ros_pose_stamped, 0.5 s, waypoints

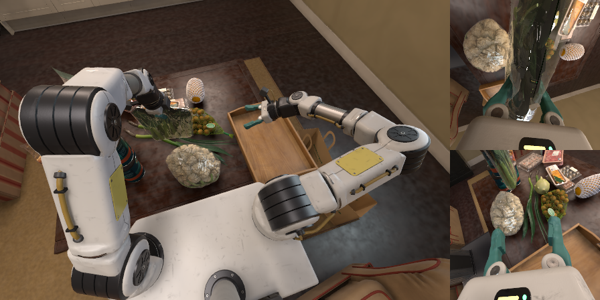R 427 -252 317, 36 79 -50, 92 -39 4, 72. L 503 47 367, 24 -13 -96, 89 -36 27, 13. Camera -15 -21 941, 46 -14 -87, -31 -95 0
right_pose: {position: {x: 0.4269, y: -0.2524, z: 0.3166}, orientation: {x: -0.717, y: -0.487, z: -0.426, w: 0.259}}
right_gripper: {position: 0.0720}
left_pose: {position: {x: 0.5034, y: 0.0473, z: 0.3670}, orientation: {x: 0.822, y: 0.552, z: 0.064, w: 0.123}}
left_gripper: {position: 0.0134}

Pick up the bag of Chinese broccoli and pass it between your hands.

right_pose: {position: {x: 0.4263, y: -0.2444, z: 0.3505}, orientation: {x: -0.700, y: -0.445, z: -0.472, w: 0.300}}
left_pose: {position: {x: 0.5023, y: -0.0645, z: 0.3866}, orientation: {x: 0.837, y: 0.530, z: -0.004, w: 0.135}}
left_gripper: {position: 0.0126}
